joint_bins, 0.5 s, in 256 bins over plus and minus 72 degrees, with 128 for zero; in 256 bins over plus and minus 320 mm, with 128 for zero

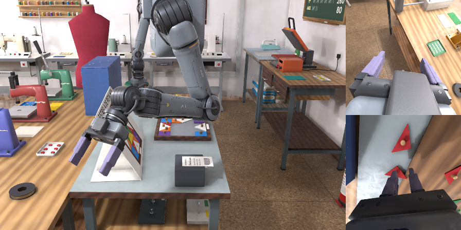R joints -11 98 -65 90 -14 8 -21, 123 -665 903, 0 0 -100, -92 -38 0, 30. L joints -24 -5 41 134 -1 -64 16, 306 563 1096, 49 59 -64, 77 -64 0, 94. Torso joints 597. Base. Camera 202 1301 1489, -14 -93 -34, -99 15 0

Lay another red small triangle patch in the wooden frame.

131 115 137 97 114 144 114 81 128 128 128 128 128 128 128 255 128 128 128 128
